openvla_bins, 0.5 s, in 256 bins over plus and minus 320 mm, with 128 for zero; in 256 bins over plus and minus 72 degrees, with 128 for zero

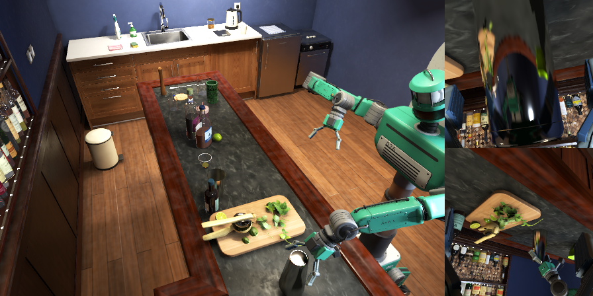R 472 -19 1388, -39 91 14, 75 40 -52, 116. L 250 401 1002, -60 73 32, 32 59 -74, 116. Base. Camera 2069, -1 -78 -62

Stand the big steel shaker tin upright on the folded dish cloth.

128 128 128 128 128 128 254 128 128 128 128 128 128 125 128 128 128
